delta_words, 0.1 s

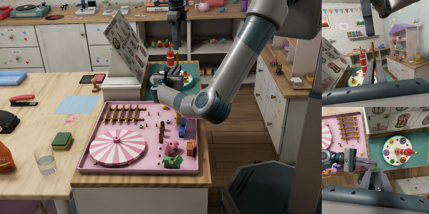R 48 532 1462, 0 100 0, 32 0 95, 26. L 48 644 1463, 32 0 95, 95 0 -32, 9. Base. Camera 1570, -3 50 86, 100 5 0

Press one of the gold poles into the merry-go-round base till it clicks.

R right 1 down 8 away 2 L right 0 close 9 B500500500
